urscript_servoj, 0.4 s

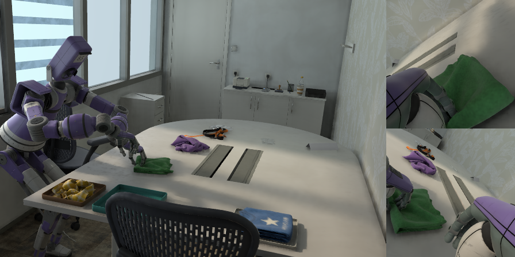R joints 100 53 -58 79 104 -60 -40, 625 -225 163, 12 17 -98, 55 81 21, 27, tips 15 26 124, 21 68 125, 4 67 125, -13 69 122. L joints 98 16 -90 91 17 -87 95, 596 -3 18, 21 5 -98, -95 -24 -21, 15, tips 15 -30 124, 21 -61 125, 4 -60 126, -13 -59 122. Torso joints 330. Base. Camera 1342 -1914 782, -22 94 -26, 97 24 6
servoj([1.7526, 0.9213, -1.0168, 1.3768, 1.8076, -1.0546, -0.7036]) # right
rq_move(183) # right
set_thumb([0.015, 0.026, 0.124]) # right
set_index([0.021, 0.068, 0.125]) # right
set_middle([0.004, 0.067, 0.125]) # right
set_ring([-0.013, 0.069, 0.122]) # right
servoj([1.7155, 0.2724, -1.5630, 1.5941, 0.2920, -1.5199, 1.6562]) # left
rq_move(214) # left
set_thumb([0.015, -0.030, 0.124]) # left
set_index([0.021, -0.061, 0.125]) # left
set_middle([0.004, -0.060, 0.126]) # left
set_ring([-0.013, -0.059, 0.122]) # left
set_torso([0.330])
set_base([0.000, 0.000, 0.0000])

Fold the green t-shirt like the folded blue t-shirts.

servoj([1.7535, 0.9194, -1.0170, 1.3736, 1.8076, -1.0557, -0.7047]) # right
rq_move(184) # right
set_index([0.021, 0.068, 0.126]) # right
servoj([1.7107, 0.2731, -1.5667, 1.5885, 0.2885, -1.5157, 1.6594]) # left
rq_move(255) # left
set_thumb([0.015, -0.037, 0.124]) # left
set_index([0.021, -0.052, 0.126]) # left
set_middle([0.004, -0.051, 0.126]) # left
set_ring([-0.013, -0.050, 0.121]) # left
set_base([0.000, 0.000, 0.0001])
